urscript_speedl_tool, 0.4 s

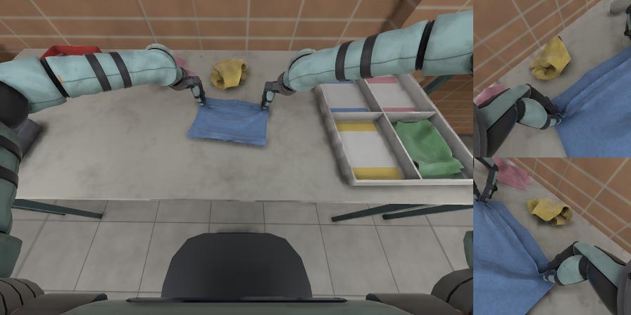R 100 428 429, -22 96 -17, -15 14 98, 0, tips 12 35 105, 17 43 106, 3 42 105. L -124 425 447, 22 96 -17, -14 -14 -98, 0, tips 12 -34 105, 19 -40 105, 3 -43 106. Base. Head 0 49. Camera 448, 0 89 46, 100 0 0

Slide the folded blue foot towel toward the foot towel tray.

speedl(in_tool([-0.009, 0.025, -0.012, 0.00, 0.00, 0.00]), a=5) # right
rq_move(225) # right
set_thumb([-0.001, -0.023, 0.004]) # right
set_index([0.001, 0.022, 0.002]) # right
set_middle([0.001, 0.019, 0.003]) # right
speedl(in_tool([-0.005, -0.026, -0.012, 0.00, 0.00, 0.00]), a=5) # left
rq_move(226) # left
set_thumb([-0.001, 0.023, 0.004]) # left
set_index([-0.002, -0.025, 0.003]) # left
set_middle([0.001, -0.018, 0.002]) # left
set_base([0.000, 0.000, 0.000])
set_head([0.00, 0.00])
